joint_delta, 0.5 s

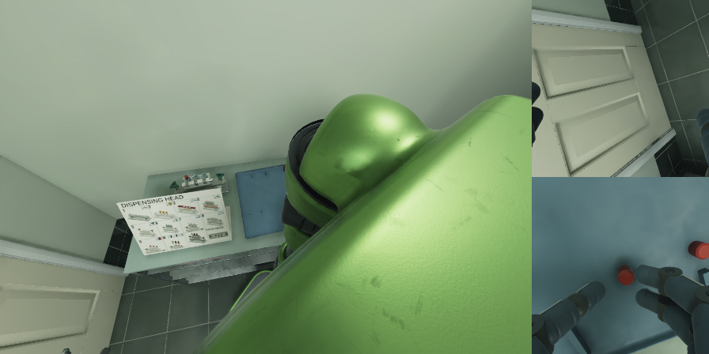R joints 75 -11 107 37 -103 77, 215 -499 63, -2 -8 -100, -84 -54 6, 24, tips 0 -21 145, 12 20 146, -12 20 147. L joints 36 -13 113 2 -96 -20, 427 422 110, 68 18 -71, -68 -18 -71, 126, tips 0 75 145, 12 -74 147, -12 -74 147. Torso joints 744. Base. Head -52 55. Camera 75 -57 919, 35 -45 -82, -79 -61 0

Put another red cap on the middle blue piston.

R504516450497502499499t500500500i500500500m500500500 B500500500 E500500
